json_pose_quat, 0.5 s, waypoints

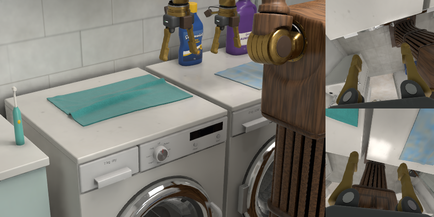R 427 42 1037, 0 0 -100, 0 -100 0, 100. L 272 383 1120, -1 0 -100, 0 -100 0, 100. Camera -969 1356 1628, 74 -54 -40, -59 -81 0
{"right": {"position": [0.427, 0.042, 1.037], "rotation": [0.000, 1.000, 0.001, -0.001], "gripper": 0.100}, "left": {"position": [0.272, 0.383, 1.120], "rotation": [0.002, 1.000, 0.000, -0.006], "gripper": 0.100}}

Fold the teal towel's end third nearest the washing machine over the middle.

{"right": {"position": [0.428, 0.014, 1.036]}, "left": {"position": [0.364, 0.377, 1.033], "rotation": [0.002, 1.000, -0.005, -0.003]}}
